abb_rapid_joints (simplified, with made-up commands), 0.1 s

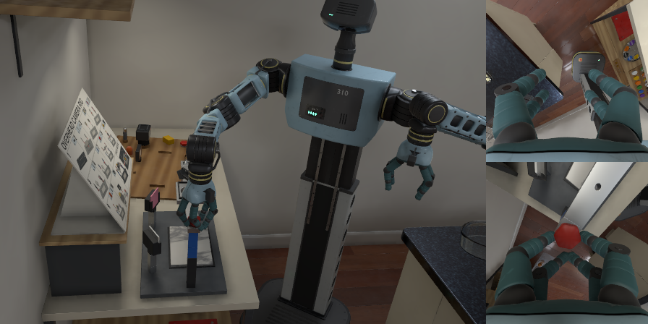R joints 72 12 -54 45 -125 98 45, 623 -166 253, -1 0 -100, -94 35 1, 30, tips 19 -22 130, 19 24 131, -19 7 131, -19 -3 131. L joints 82 79 -61 127 -78 108 -41, 362 301 399, 0 0 -100, 0 -100 0, 60, tips 19 38 131, 19 -38 131, -19 -37 131, -19 38 131. Torso joints 830. Base. Camera 1510 353 978, -81 -37 -46, -46 89 9
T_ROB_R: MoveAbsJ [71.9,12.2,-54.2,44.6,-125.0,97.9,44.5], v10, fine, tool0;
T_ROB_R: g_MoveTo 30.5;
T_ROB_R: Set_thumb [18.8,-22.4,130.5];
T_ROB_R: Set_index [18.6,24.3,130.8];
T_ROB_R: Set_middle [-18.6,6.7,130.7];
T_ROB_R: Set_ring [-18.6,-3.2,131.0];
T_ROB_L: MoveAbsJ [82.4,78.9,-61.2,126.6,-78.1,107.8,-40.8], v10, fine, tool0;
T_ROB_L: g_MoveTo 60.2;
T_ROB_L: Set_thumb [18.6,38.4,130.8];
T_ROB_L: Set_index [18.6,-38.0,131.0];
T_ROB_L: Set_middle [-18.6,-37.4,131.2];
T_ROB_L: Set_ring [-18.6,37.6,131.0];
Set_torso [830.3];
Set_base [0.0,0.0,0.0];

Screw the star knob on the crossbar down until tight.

T_ROB_R: MoveAbsJ [72.3,11.2,-53.4,42.6,-126.1,97.5,55.9], v80, fine, tool0;
T_ROB_R: g_MoveTo 15.8;
T_ROB_R: Set_thumb [18.1,-3.6,124.0];
T_ROB_R: Set_index [17.6,-5.6,117.8];
T_ROB_R: Set_middle [-18.6,-19.6,114.2];
T_ROB_R: Set_ring [-18.6,24.7,112.5];
T_ROB_L: MoveAbsJ [82.4,79.0,-61.1,126.7,-78.0,107.7,-40.8], v10, fine, tool0;
T_ROB_L: g_MoveTo 60.3;
T_ROB_L: Set_thumb [18.6,38.7,130.8];
T_ROB_L: Set_index [18.6,-37.3,130.5];
T_ROB_L: Set_middle [-18.6,-37.7,131.2];
T_ROB_L: Set_ring [-18.6,38.0,131.0];
